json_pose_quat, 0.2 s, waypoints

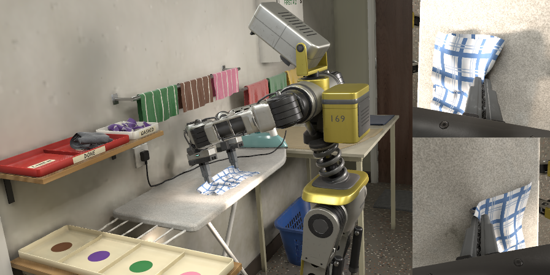R 466 -160 911, -25 10 -96, -97 0 25, 2. L 476 36 913, -25 9 -96, 97 -2 -26, 2. Base. Camera -519 1483 1513, 55 -80 -24, -84 -54 -10
{"right": {"position": [0.466, -0.160, 0.911], "rotation": [0.054, 0.697, -0.704, -0.126], "gripper": 0.002}, "left": {"position": [0.476, 0.036, 0.913], "rotation": [0.121, -0.712, -0.689, 0.061], "gripper": 0.002}, "base": [0.000, 0.000, 0.000]}

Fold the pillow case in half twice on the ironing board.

{"right": {"position": [0.476, -0.160, 0.904], "rotation": [0.058, 0.696, -0.704, -0.130], "gripper": 0.000}, "left": {"position": [0.488, 0.036, 0.904], "rotation": [0.127, -0.703, -0.696, 0.065], "gripper": 0.000}}
